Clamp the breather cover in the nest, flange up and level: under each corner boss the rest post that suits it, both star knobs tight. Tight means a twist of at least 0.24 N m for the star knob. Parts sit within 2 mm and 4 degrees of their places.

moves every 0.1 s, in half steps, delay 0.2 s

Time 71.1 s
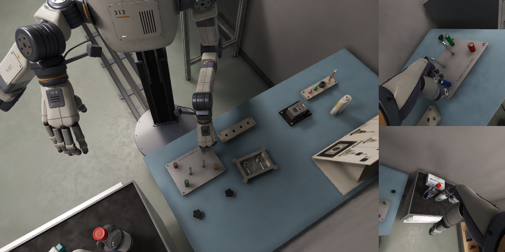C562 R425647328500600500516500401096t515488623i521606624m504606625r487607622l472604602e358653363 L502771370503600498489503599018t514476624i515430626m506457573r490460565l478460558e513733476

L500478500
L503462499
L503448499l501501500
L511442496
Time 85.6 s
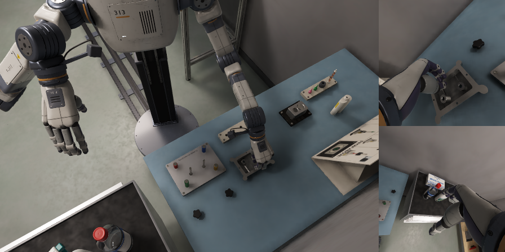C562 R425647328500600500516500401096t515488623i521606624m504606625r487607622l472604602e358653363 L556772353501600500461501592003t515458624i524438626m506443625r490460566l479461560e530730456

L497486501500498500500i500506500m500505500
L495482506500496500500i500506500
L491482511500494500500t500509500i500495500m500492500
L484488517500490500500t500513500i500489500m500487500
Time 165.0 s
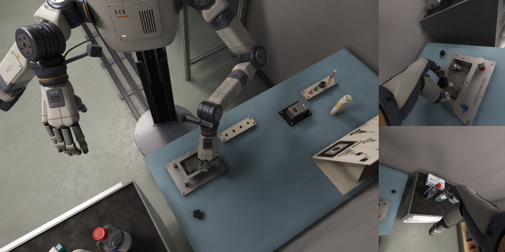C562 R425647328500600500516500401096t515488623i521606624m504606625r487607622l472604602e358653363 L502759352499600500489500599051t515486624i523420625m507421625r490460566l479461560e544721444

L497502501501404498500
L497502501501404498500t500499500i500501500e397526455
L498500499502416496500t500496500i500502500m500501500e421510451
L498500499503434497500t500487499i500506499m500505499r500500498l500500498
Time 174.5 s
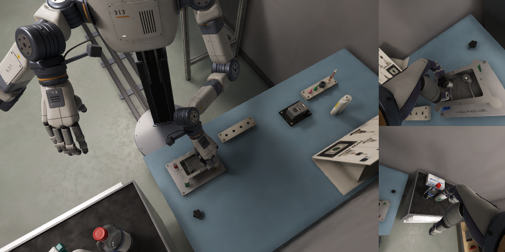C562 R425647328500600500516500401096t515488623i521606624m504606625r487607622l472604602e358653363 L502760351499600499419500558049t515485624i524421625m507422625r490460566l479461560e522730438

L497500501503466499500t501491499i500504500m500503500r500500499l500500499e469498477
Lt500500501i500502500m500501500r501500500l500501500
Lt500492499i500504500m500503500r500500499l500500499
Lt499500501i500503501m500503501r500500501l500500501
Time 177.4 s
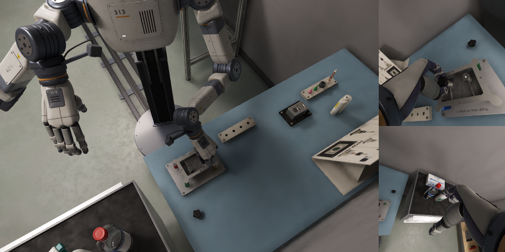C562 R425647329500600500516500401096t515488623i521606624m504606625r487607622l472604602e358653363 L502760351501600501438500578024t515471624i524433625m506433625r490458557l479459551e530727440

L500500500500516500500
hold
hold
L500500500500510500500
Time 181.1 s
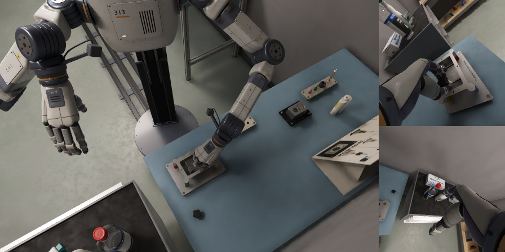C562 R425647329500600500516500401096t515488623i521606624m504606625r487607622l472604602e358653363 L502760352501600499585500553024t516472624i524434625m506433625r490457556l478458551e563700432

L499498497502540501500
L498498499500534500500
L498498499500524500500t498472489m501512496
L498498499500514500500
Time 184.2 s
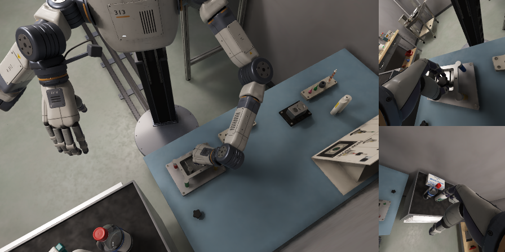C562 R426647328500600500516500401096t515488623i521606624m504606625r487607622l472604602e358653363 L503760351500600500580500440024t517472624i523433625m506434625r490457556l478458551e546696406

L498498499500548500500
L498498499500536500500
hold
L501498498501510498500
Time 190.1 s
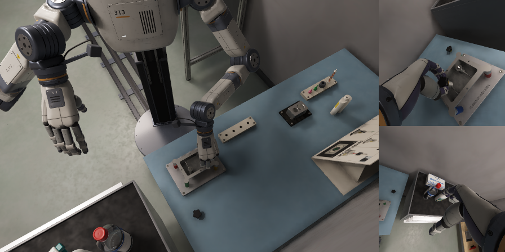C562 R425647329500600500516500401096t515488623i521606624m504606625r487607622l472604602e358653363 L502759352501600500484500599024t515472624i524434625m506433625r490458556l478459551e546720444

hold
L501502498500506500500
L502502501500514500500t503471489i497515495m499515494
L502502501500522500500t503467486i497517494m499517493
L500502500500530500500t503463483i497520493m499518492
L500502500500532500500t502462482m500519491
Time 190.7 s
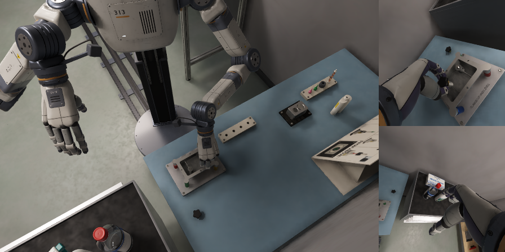C562 R425647329500600500516500401096t515488623i521606624m504606625r487607622l472604602e358653363 L502759352501600499490501600024t517472624i524434625m506433625r490457556l478459551e548718444

L500502500500532500500i498521492
L500502500500526500500t498462482m501518492
L498502499500520500500
hold
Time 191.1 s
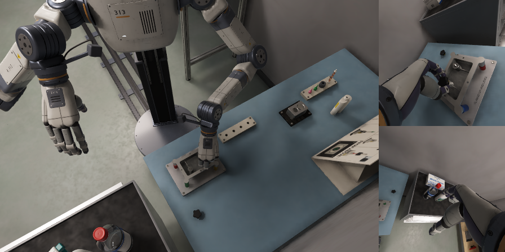C562 R426647329500600500516500401096t515488623i521606624m504606625r487607622l472604602e358653363 L502759352501600499512501599022t522471623i524434625m505435624r490457556l478459551e554714444

Lt494462482m500516492
hold
hold
L497502501501508503500t492462482m500516493
L497502501502514501500
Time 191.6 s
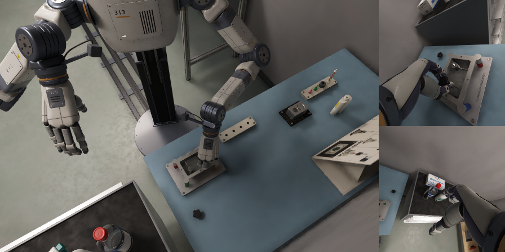C562 R425647329500600500516500401096t515488623i521606624m504606625r487607622l472604602e358653363 L502759352501600499517500598022t522471623i525434625m506435624r490457556l478459551e554713443

L497502501500518500500
L497502501500522500500t491462482i497520493
L498500499500522500500
L498500499500518500500t490462482
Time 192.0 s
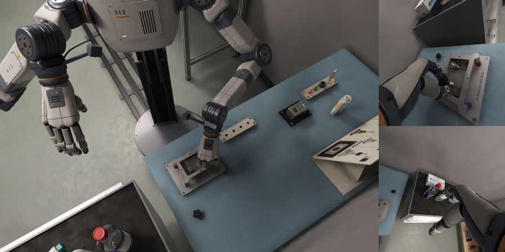C562 R425647328500600500516500401096t515488623i521606624m504606625r487607622l472604602e358653363 L502759352501600500526500597022t522471623i525434625m506435624r490457556l478459551e557711443

hold
Lt489462482
hold
hold
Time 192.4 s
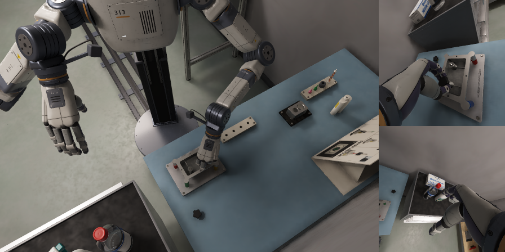C562 R425647329500600500516500401096t515488623i521606624m504606625r487607622l472604602e358653363 L502759352501600500534500594022t522471624i525434625m506435624r490457556l478459551e558710442

L500502500500508500500
L500502500500516500500
L500500500500524500500t489462481i496519493
L500500500500528500500
L500502500500524500500
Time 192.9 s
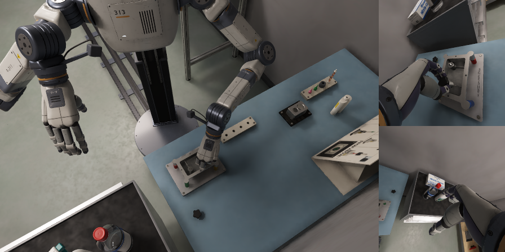C562 R425647329500600500516500401096t515488623i521606624m504606625r487607622l472604602e358653363 L502759352501600500540500592022t521471624i525434625m506435624r490457556l478459551e559708441

L500500500500520500500
hold
hold
hold
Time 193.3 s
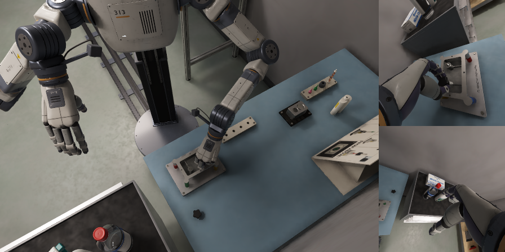C562 R425647329500600500516500401096t515488623i521606624m504606625r487607622l472604602e358653363 L502759352501600500553500585022t520471624i523434625m505435624r490457556l478459551e561706440

Lt495480493i499510497m500509496
Lt500501500i500501500m500501500
Lt500502500i500498500m500498500
Lt499504500i500496500m500496500
L500502500t497508500i500492500m501492500r500501502l500501501
Lt494509500m501491500r501503503l501502505
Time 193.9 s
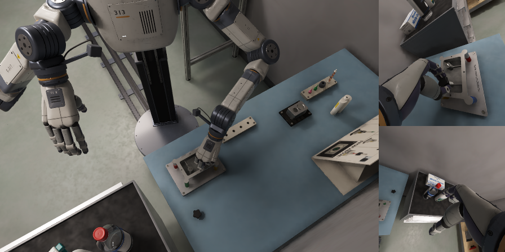C562 R425647328500600500516500401096t515488623i521606624m504606625r487607622l472604602e358653363 L502759352501600500553500585027t522474624i524432625m505433625r490457556l478459551e561706440

Lt495506500i500497500m501495500r500502506
Lt496501501m501499501r500501504
Lt498503501i500497500m500498501r500500503l500500502
Lr500500502l500500502
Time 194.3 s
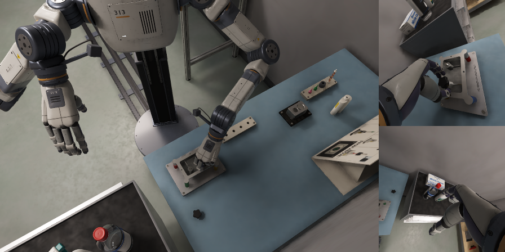C562 R425647328500600500516500401096t515488623i521606624m504606625r487607622l472604602e358653363 L502759352501600500554500584042t516482624i524425625m506425625r490460560l479461555e561706440

Lr500500502
Lt500501500r500500502l500500502
Lr500500502l500500502
Lr500500502
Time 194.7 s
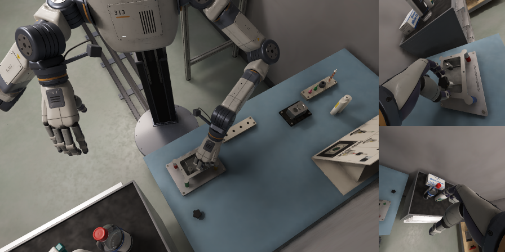C562 R425647328500600500516500401096t515488623i521606624m504606625r487607622l472604602e358653363 L502759352501600500554500584047t515484625i524422625m506423626r490460564l478461559e561706440

Lr500500502
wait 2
L500488500
L501474498
L500460491500498500500
L497458483500492500500
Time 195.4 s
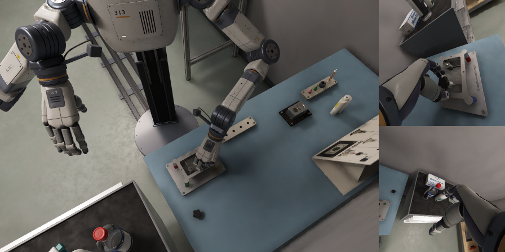C562 R425647328500600500516500401096t515488623i521606624m504606625r487607622l472604602e358653363 L502758352501600500554500584047t515484625i524422625m506423626r490460566l478461559e562705439

L493470466500484500500
L491488452500478500500t500499500
L490500445500474500500
L490504445500474500500
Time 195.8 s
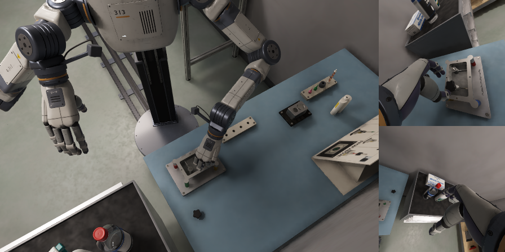C562 R425647329500600500516500401096t515488623i521606624m504606625r487607622l472604602e358653363 L501751346501600500547500588047t515484625i524422625m506423626r490460566l478461559e559706434

L493506444500474500500
L492506446500476500500i500501500
L492504446498474499500
L491506448498474499500
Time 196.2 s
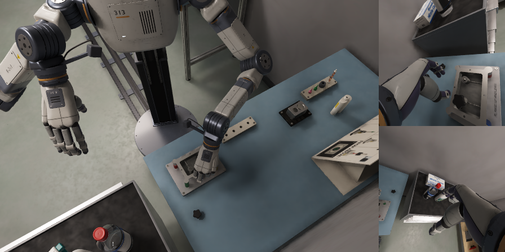C562 R425647328500600500516500401096t515488623i521606624m504606625r487607622l472604602e358653363 L500752335500600500530500596046t515484625i524422625m506423626r490460566l478461559e550710426

L492506446498474499500
L490506445498476499500m500501500
L492506446500476500500e457498459
L490504445500474500500
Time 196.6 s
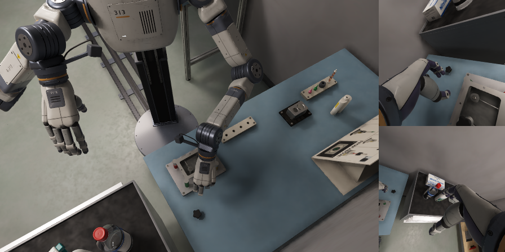C562 R425647328500600500516500401096t515488623i521606624m504606625r487607622l472604602e358653363 L498753323500600500511500599046t515484625i524423625m506423626r490460566l478461559e541712418

L492504446498474499500
L490506445498474499500t500499500
L492510446498474499500
L490516449500476500500
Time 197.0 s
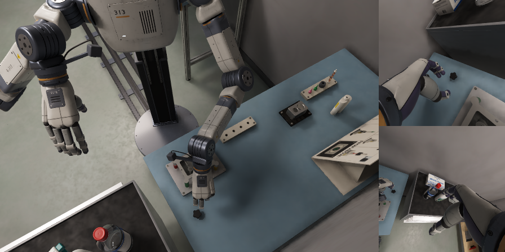C562 R425647328500600500516500401096t515488623i521606624m504606625r487607622l472604602e358653363 L496754312500600500493500600045t515483625i524423625m506424626r490460566l478461559e531710409

L493530462501484498500
L496544476499490497500
L500554491
L500554500
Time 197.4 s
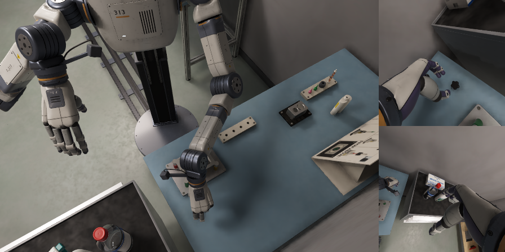C562 R425647328500600500516500401096t515488623i521606624m504606625r487607622l472604602e358653363 L494759302501600501478500598044t515483625i524423625m506424626r490460566l478461559e521709402

L501550503
L500542500
L501530498
L500520500
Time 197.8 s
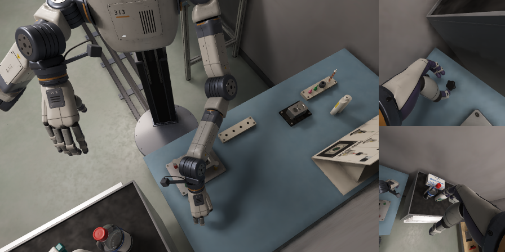C562 R425647329500600500516500401096t515488623i521606624m504606625r487607622l472604602e358653363 L494770302501600500477500597044t515483625i524423625m506424626r490460566l478461559e517710403

L500510500
hold
hold
hold
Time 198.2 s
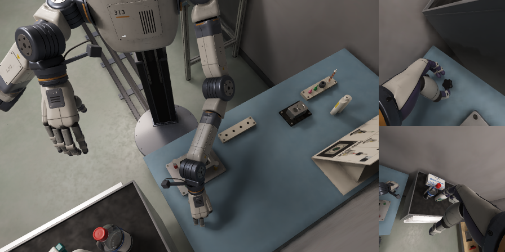C562 R425647328500600500516500401096t515488623i521606624m504606625r487607622l472604602e358653363 L494773301501600500477500597044t515483625i524423625m506424626r490460566l478461559e516710403

L500506500500496500500
L501514503500492500500
L501520503
L502520501t500499500m500501500
L500518500i500502500
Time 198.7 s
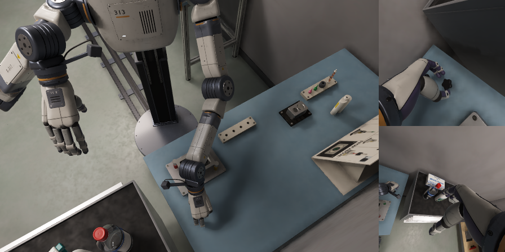C562 R425647328500600500516500401096t515488623i521606624m504606625r487607622l472604602e358653363 L494775302501600500474500597044t515483625i524423625m506424626r490460566l478461559e515711403

L500514500i501500500
L500510500t500494499i500503500m500503499
L500506500t500499500i499500500m500501500
Lt500494499i499503500m500503499r500500499
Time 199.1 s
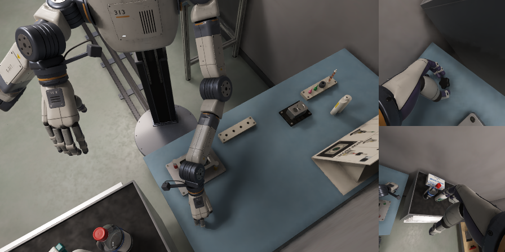C562 R425647328500600500516500401096t515488623i521606624m504606625r487607622l472604602e358653363 L495779302501600500474500597043t516482625i524424625m506425625r490460566l478461559e514711402

Lt499502500i500501500m500499500r500500501
Lt499501500i501500500m501500500
Lt500495500i500502500m500502500r500499500
Lt500499500i500502500m500502500r500499500
Lt501492498i500505499m500503499r500500499
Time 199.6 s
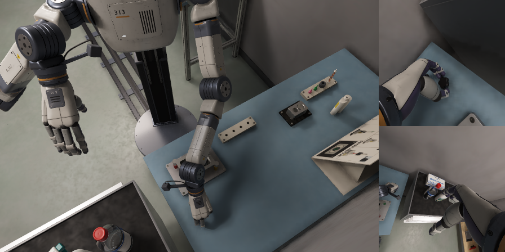C562 R425647328500600500516500401096t515488623i521606624m504606625r487607622l472604602e358653363 L494779302501600500474501597038t515479624i524426625m506427625r490460566l478461559e513711402

Lt500499500i500504500m500503500
Lt500495500i500502500m500502500
Lt501489498i499504499m500505499r500500497l501500498
Lt501480494i499508498m500508497
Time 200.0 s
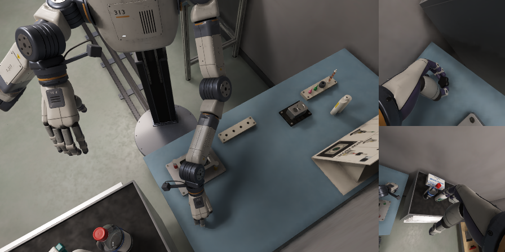C562 R425647328500600500516500401096t515488623i521606624m504606625r487607622l472604602e358653363 L494779302501600500474501597029t515474624i524431625m506430625r490460565l478461559e513711402

Lt501482494r500500497l501499497
Lt501484495i499509498m500508497r500500497
Lt502483495i499511498m499511497l500500498
Lr500500497l500500498
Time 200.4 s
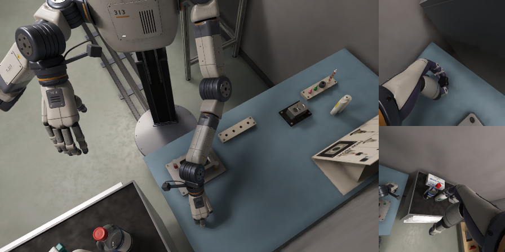C562 R425647328500600500516500401096t515488623i521606624m504606625r487607622l472604602e358653363 L494779302501600500474500597025t515470623i524431625m506431624r490460562l479460556e513711402

Lt502482495l500500498
Lt501481494m500510497r500499497l500499498
hold
Lr500499498l500499498
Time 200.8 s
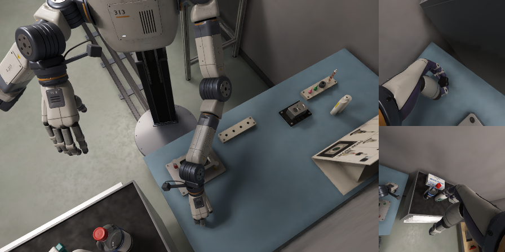C562 R425647328500600500516500401096t515488623i521606624m504606625r487607622l472604602e358653363 L494779302501600500474501597025t515471624i524432625m505432625r490460559l479460554e513711402

hold
hold
L500488500t502481494r500499499l500499499
L500472500
L500456500e523496502
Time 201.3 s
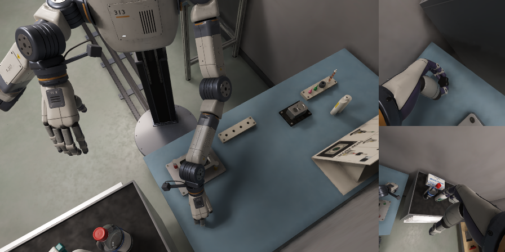C562 R425647328500600500516500401096t515488623i521606624m504606625r487607622l472604602e358653363 L494779302501600500474500597025t515471624i524432625m506432625r490459557l478459552e514711403

L500448500r499499499
L500442500
L500440500
L502440501
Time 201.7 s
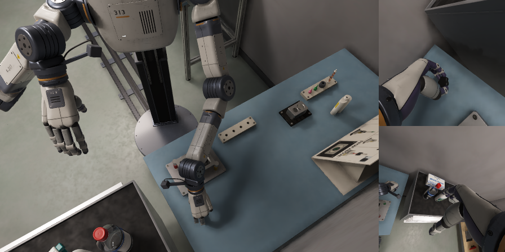C562 R425647328500600500516500401096t515488623i521606624m504606625r487607622l472604602e358653363 L494770302501600500474501597025t515471624i524432625m506432625r490458556l478458551e518710403

L499442502
L498446510502494501500
L495454520500488500500
L494472532500480500500
